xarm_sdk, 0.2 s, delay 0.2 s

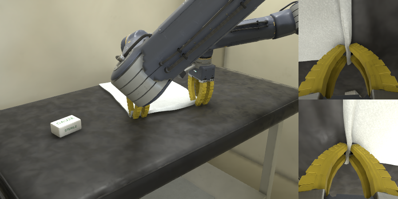R 550 111 5, 3 0 -100, 100 0 3, 3. L 549 358 5, 3 0 -100, -100 1 -3, 4. Camera -363 757 474, 83 -40 -38, -44 -90 0
right.set_servo_cartesian([549.5, 111.0, 4.6, 178.1, 0.0, 89.8])
right.set_gripper_position(26)
left.set_servo_cartesian([548.7, 357.8, 5.0, -178.0, 0.1, -90.5])
left.set_gripper_position(31)

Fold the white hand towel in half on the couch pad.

right.set_servo_cartesian([540.9, 109.8, 18.0, 178.1, 0.1, 89.8])
right.set_gripper_position(49)
left.set_servo_cartesian([539.5, 357.5, 18.5, -178.0, 0.1, -90.4])
left.set_gripper_position(34)
